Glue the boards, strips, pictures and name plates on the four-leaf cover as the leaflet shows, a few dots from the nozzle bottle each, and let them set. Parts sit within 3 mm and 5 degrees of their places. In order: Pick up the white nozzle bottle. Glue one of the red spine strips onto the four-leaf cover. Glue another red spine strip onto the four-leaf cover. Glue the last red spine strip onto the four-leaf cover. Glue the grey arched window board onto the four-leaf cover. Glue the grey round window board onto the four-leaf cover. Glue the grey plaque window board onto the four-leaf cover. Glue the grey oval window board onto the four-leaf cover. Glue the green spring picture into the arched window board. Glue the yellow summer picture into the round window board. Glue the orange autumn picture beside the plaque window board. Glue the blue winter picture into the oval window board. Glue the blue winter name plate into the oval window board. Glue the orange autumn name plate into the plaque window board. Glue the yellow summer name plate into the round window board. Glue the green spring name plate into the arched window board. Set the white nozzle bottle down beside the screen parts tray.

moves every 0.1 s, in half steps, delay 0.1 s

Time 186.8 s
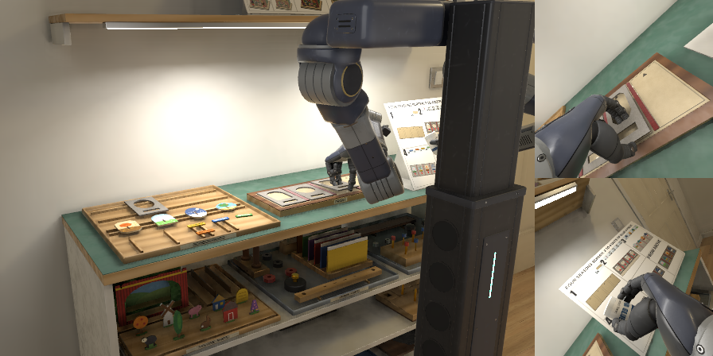C516 R634581639420523555556500583031t515521624i524567625m506568625r490542558l479541553e679547518 L560612626501600493552494415042t516483624i524426625m506426626r490458557l478459552e566581531

L499500498500502500500
L502500499
hold
hold
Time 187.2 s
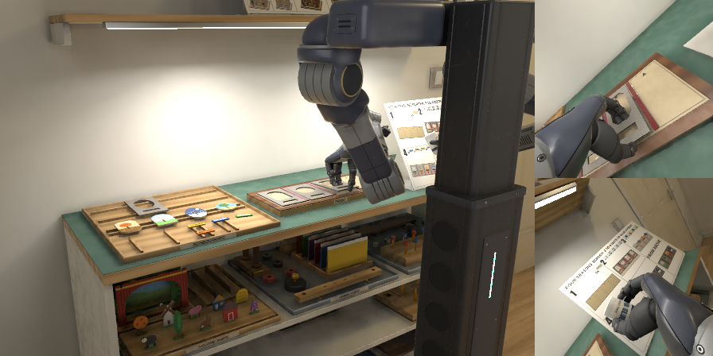C516 R634581639420523555556500583031t515521624i524567625m506568625r490542558l479541553e679547518 L560613626501600493551494414042t516483624i524426625m506426626r490458557l478459552e567581531

hold
Lt500496500i500502500m500502499
Lt500501500i500501500m500501500
Lt500502500i500498500m500498500
Lt500502500i500497500m500497500
Lt500503500i500495500m500495500
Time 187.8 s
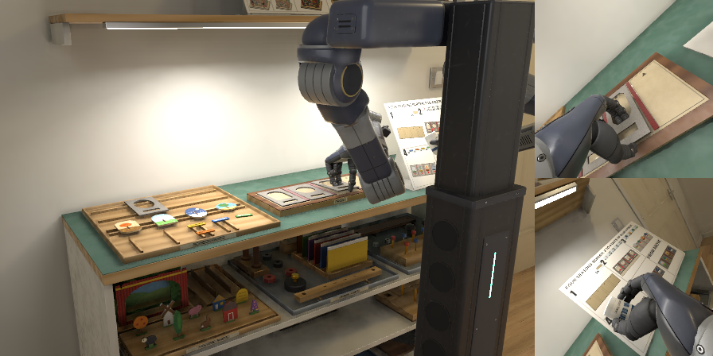C516 R634581639420523555556500583031t515521624i524567625m506568625r490542558l479541553e679547518 L560613626501600493551494414045t516485625i524425625m506425626r490458557l478459552e567581531

Lt500505500i500493500m500493500r500500502l500500502
Lt500503500i500492500r500502503
Lt500501500i500493500r500503504l501502505
Li500495500m500499500r500501505
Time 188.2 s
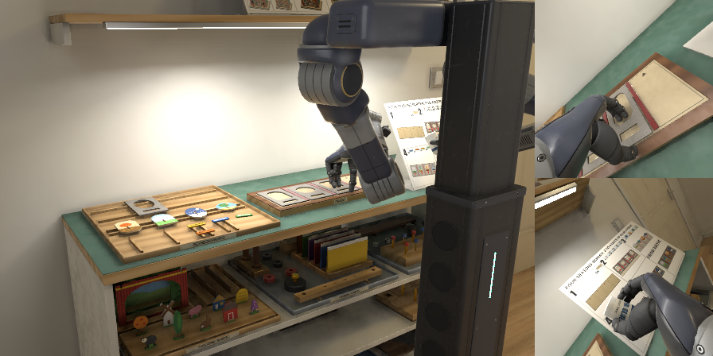C516 R634581639420523555556500583031t515521624i524567625m506568625r490542558l479541553e679547518 L561612626501600493551494414055t515489625i524420625m506419626r490458559l478459553e567581531

Lr500500504l500500503
Lr500499503l500500502
Lr500500502l500500502
Lr500500502
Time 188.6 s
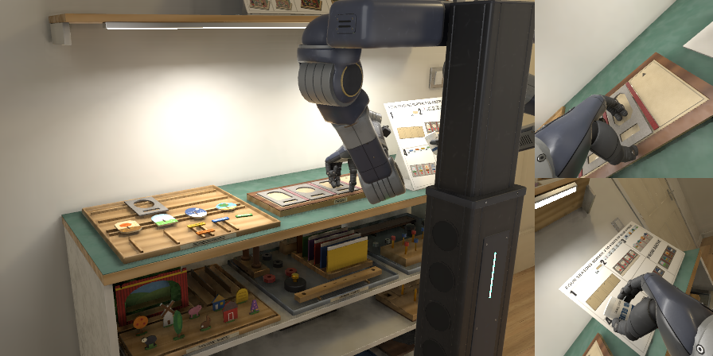C516 R634581639420523555556500583031t515521624i524567625m506568625r490542558l479541553e679547518 L560612626501600493551494414056t515489625i524416625m506418626r490459565l479461559e567581531

Li500500501
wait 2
L497494500
L496488501500500500500i500501500
L491488512503500500500
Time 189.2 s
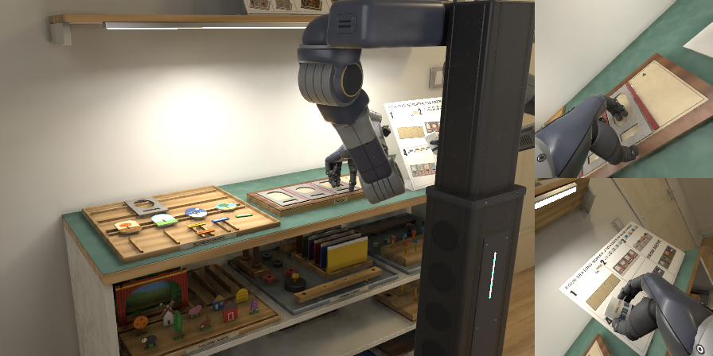C516 R634581639420523555556500583031t515521624i524567625m506568625r490542558l479541553e679547518 L560612626501600493551494414056t515489625i524416626m506418626r490459566l479461559e567581531

L484492522506500501500
L480496527506498501500
L481498529506498501500
L481500529508500501500
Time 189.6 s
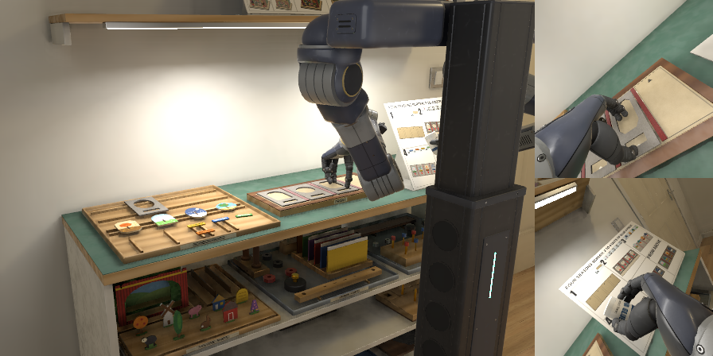C516 R634581639420523555556500583031t515521624i524567625m506568625r490542558l479541553e679547518 L557610631500600496552497415056t515489625i524418626m506418626r490459566l479461559e566579535

L485502524
L491506512503500500500
L497508502
L498506497
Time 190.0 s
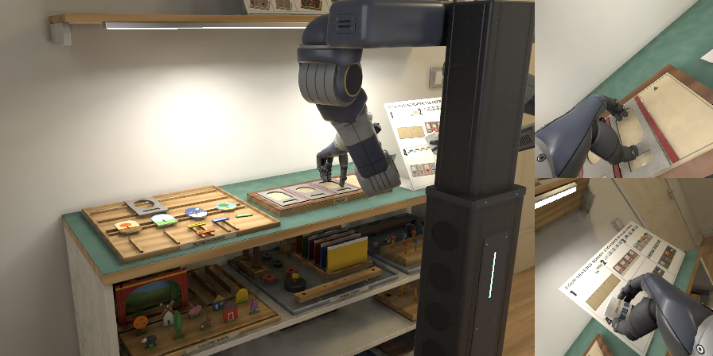C516 R634581639420523555556500583031t515521624i524567625m506568625r490542558l479541553e679547518 L554612636500600499552500415056t515489625i524418626m506418626r490459566l479461559e565579537

L498502497
hold
Lt499500500
hold
hold
L499502498
Lt499499500
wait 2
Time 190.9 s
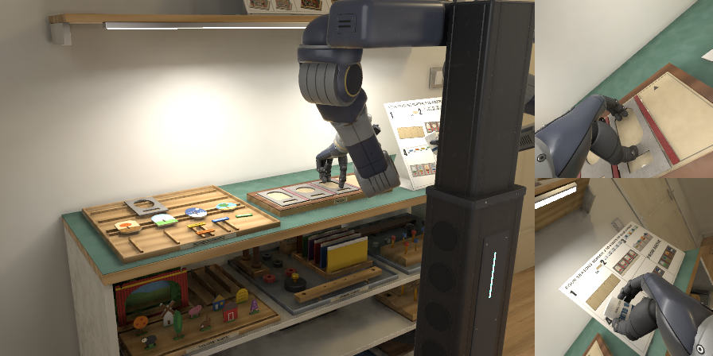C516 R634581639420523555556500583031t515521624i524567625m506568625r490542558l479541553e679547518 L554612636500600499552500415055t515488625i524418626m506418626r490459566l479461559e565579537

L499504496
hold
hold
L499502498
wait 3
R491500494501498502500 L496488501t499499499
R480500493501496502500 L490472503
R469498488500494500500 L474458502503500500500
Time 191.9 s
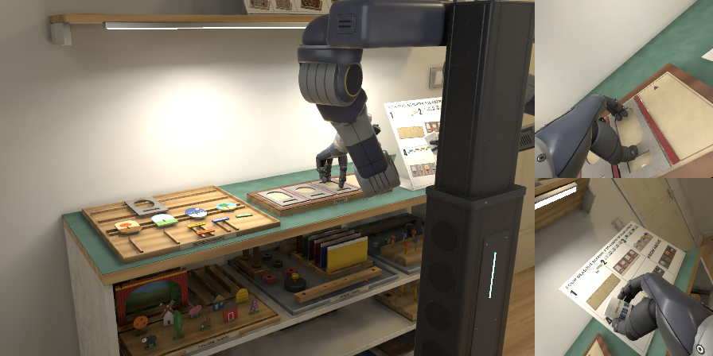C516 R634581638419522555556500583031t515521624i524567625m506568625r490542558l479541553e679547518 L554611636500600499552500415055t515488624i524418626m506418626r490459566l479461559e565579537

R459498485501492502500 L455458493t500501501
R455498483501492502500 L435472483t501501501
R454498482501492502500 L423486473
R454498482501492502500 L420492470
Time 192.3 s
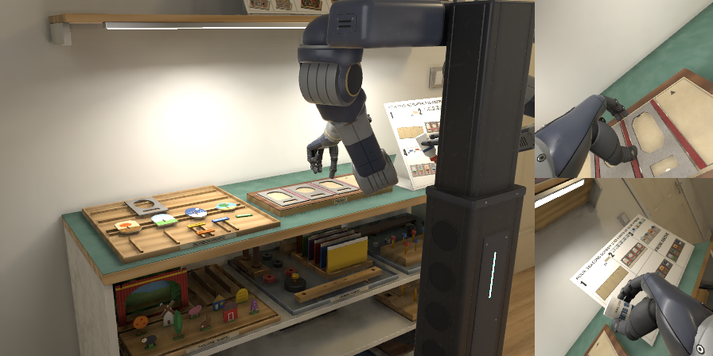C516 R624581635416521550551500586031t515521624i524567625m506568625r490542558l479541553e678549518 L543604635500600500552501415056t515488625i524418626m506418626r490459566l479461559e562580538

R452498483501492502500 L420494472
R452498483501492502500 L420494472e484508499
R452498483501492502500 L421494471
R452500486503492500500 L421496471
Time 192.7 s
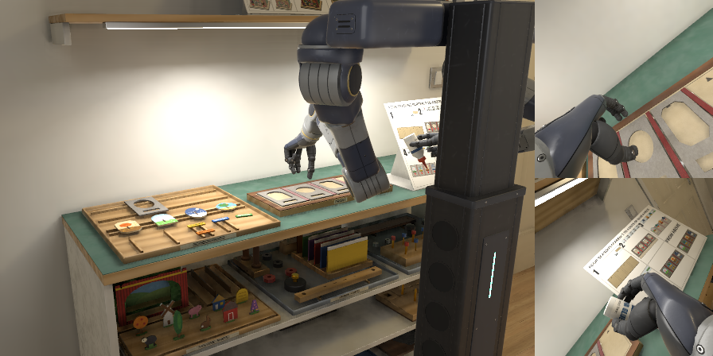C516 R614581632413519545546500589031t515521624i524567625m506568625r490542558l479541553e676553517 L525602629500600501552501415056t515488625i524418626m506418626r490459566l479461559e558582537

R452500489501492502500 L420496470
R450500497501492502500 L421496471
R452500506500492500500 L421494471
R454502512500494500500 L421494471
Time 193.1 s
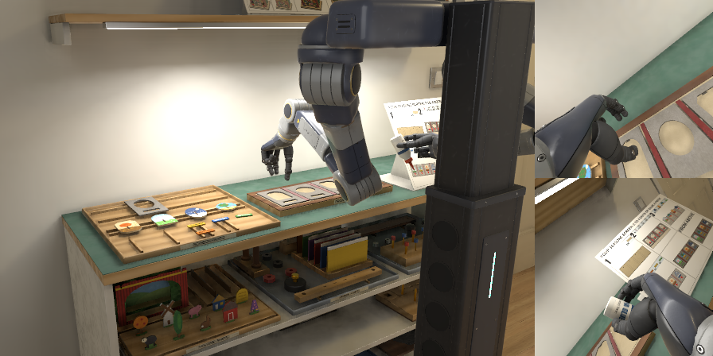C516 R603582631410518540541500591031t515521624i524567625m506568625r490542558l479541553e673560521 L508602623500600500552501415056t515488625i524418626m506418626r490459566l479461559e552584538

R456500518501496502500 L421496471
R457500519501496502500 L423496470e479496515
R457502519500496500500 L422496468
R457502519500496500500 L422498468
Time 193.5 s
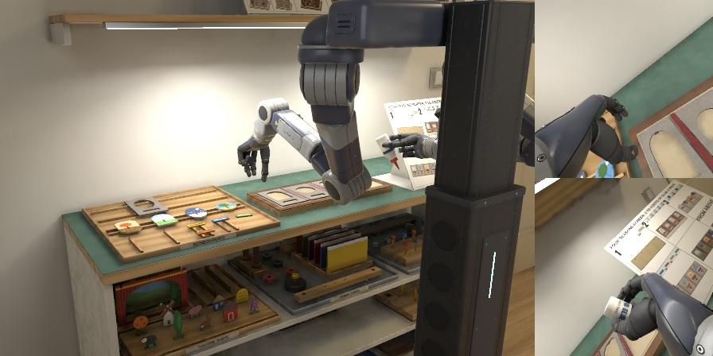C516 R593582635409517537537500593031t515521624i524567625m506568625r490542558l479541553e669569527 L490601617500600500552500415056t515488625i524418626m506418626r490459566l479461559e547583542

R455502521501496502500 L422500468
R455502521501496502500 L423502467
R457502519501496502500 L425504466
R458502521501496502500 L425504466e467490519
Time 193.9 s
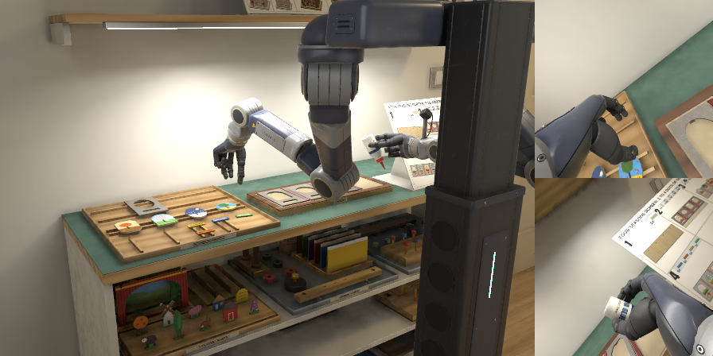C516 R584583640407516534535500594031t515521624i524567625m506568625r490542558l479541553e665576533 L475601611500600500552500415056t515488625i524418626m506418626r490459566l479461559e541583544

R457502522500496500500 L423502467
R455500521500496500500 L425502469
R457500519501496502500 L423502467
R458502521501496502500 L424502464
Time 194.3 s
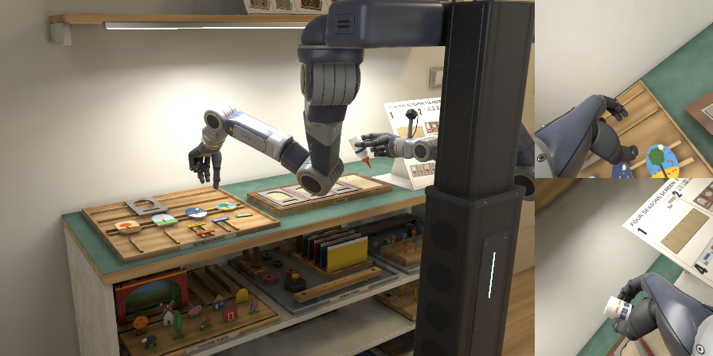C516 R573583645406515531531500595031t515521624i524567625m506568625r490542558l479541553e657585542 L456602604500600500552500415056t515488625i524418626m506418626r490459566l479461559e530579549

R458502521501496502500e475522541 L424504464
R458502521500496503500 L425504466
R459506523500496503500 L426502468e448476514
R462512523 L426502468
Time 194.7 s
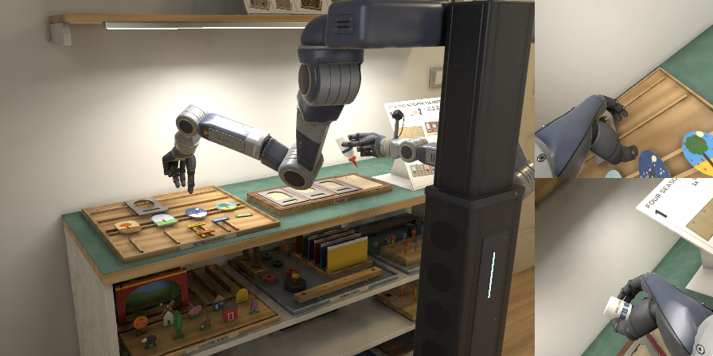C516 R564584651405514527528500596031t515521624i524567625m506568625r490542558l479541553e651589551 L439603596500600500552500415056t515488625i524418626m506418626r490459566l479461559e518575552

R467518522500498500500 L426506468
R474524519 L435516469
R479526515500498500500 L448524474
R487520512 L466526481
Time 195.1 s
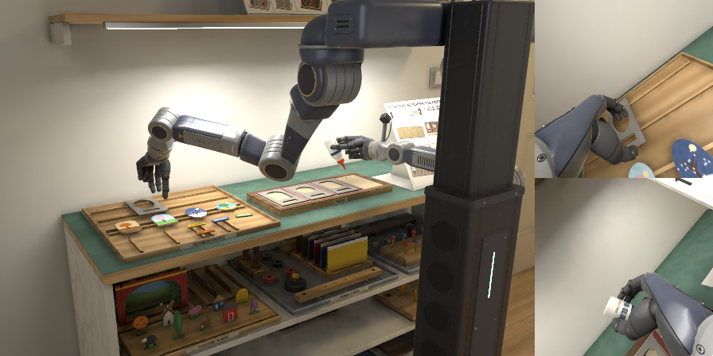C516 R556589656404513526526500597031t515521624i524567625m506568625r490542558l479541553e646591557 L424606590500600500552500415056t515488625i524418626m506418626r490459566l479461559e507571552

R493514508 L480522487
R500506503 L492512493
hold
hold
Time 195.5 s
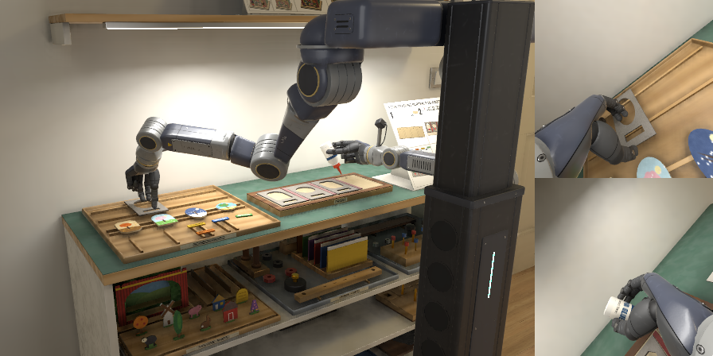C516 R555592657404513525525500597031t515521624i524567625m506568625r490542558l479541553e645592558 L419610588500600500552500415056t515488625i524418626m506418626r490459566l479461559e505571550

hold
L500498497
hold
hold
hold
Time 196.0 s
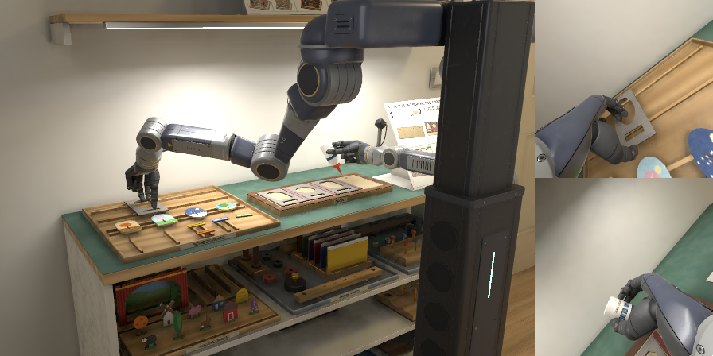C516 R555592657404513525525500597031t515521624i524567625m506568625r490542558l479541553e645592558 L419610588500600500552501415056t515488625i524418626m506418626r490459566l479461559e505572550

hold
hold
R502500499 L504498499
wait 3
L504502499
L504508499
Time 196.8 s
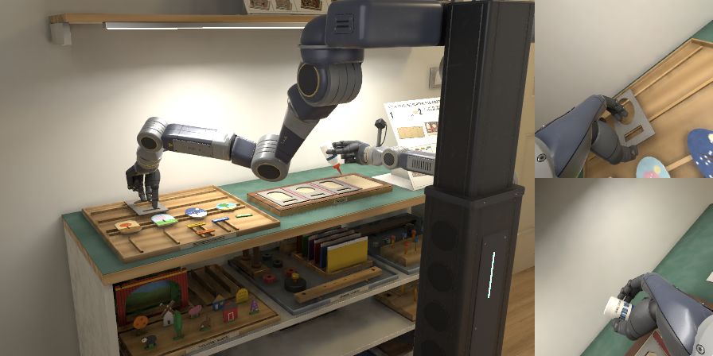C516 R555592658404513525525500597031t515521624i524567625m506568625r490542558l479541553e645592558 L420610588500600500552501415056t515488625i524418626m506418626r490459566l479461559e505572550

R503498498 L503514498
L503518498
L502518499
L502514499
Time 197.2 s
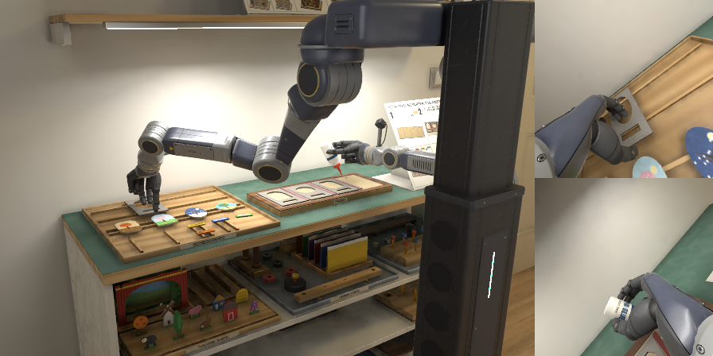C516 R555592658404513525525500597031t515521624i524567625m506568625r490542558l479541553e645592558 L420614588500600500552500415056t515488625i524418626m506418626r490459566l479461559e506573549

L502510499
L502508499
hold
hold
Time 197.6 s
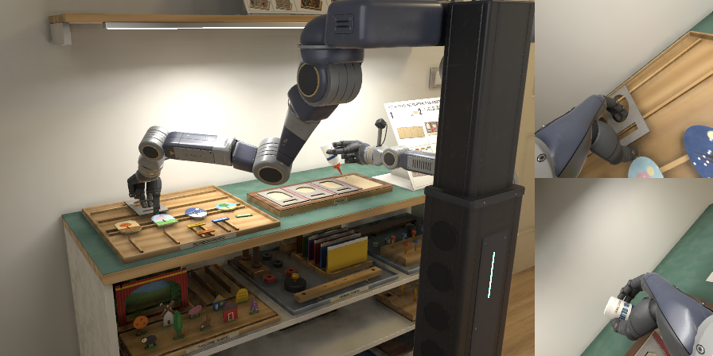C516 R555592658404513525525500597031t515521624i524567625m506568625r490542558l479541553e645592558 L420616588500600500552501415056t515488625i524418626m506418626r490459566l479461559e506573549

hold
R498502501
R495506506
R493510508
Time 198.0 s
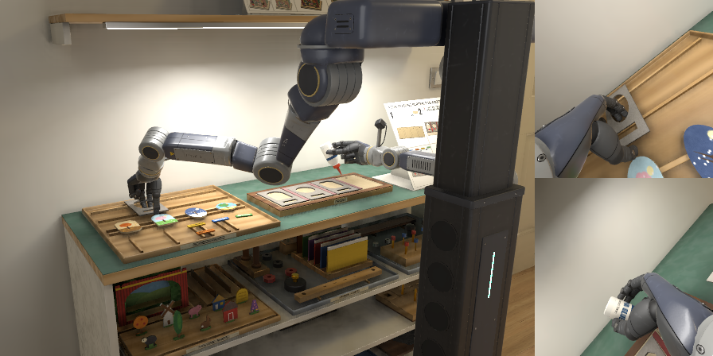C516 R554593658404513525525500597031t515521624i524567625m506568625r490542558l479541553e645592559 L420616588500600500552501415056t515488625i524418626m506418626r490459566l479461559e506573549

R495512506
R498512504
R500510500
R502504499
